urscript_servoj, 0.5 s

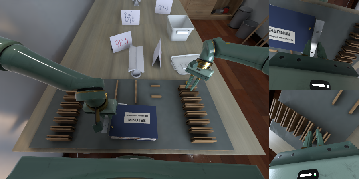R joints 89 38 -107 63 -97 101 34, 498 -283 852, -39 21 -89, 69 71 -14, 15. L joints 103 33 -122 133 -130 77 80, 315 129 874, 1 -1 -100, 2 100 -1, 21. Torso joints 319. Base. Head 2 56. Camera 145 2 1342, 56 2 -83, 3 -100 0
servoj([1.5497, 0.6694, -1.8589, 1.1022, -1.6877, 1.7705, 0.6007]) # right
rq_move(221) # right
servoj([1.7945, 0.5788, -2.1282, 2.3296, -2.2773, 1.3515, 1.3969]) # left
rq_move(206) # left
set_torso([0.319])
set_base([0.000, 0.000, 0.0000])
set_head([0.0323, 0.9798])

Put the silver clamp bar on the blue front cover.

servoj([1.5686, 0.6376, -1.8787, 1.0534, -1.7891, 1.6241, 0.3645]) # right
rq_move(255) # left
set_base([0.000, 0.000, 0.0001])
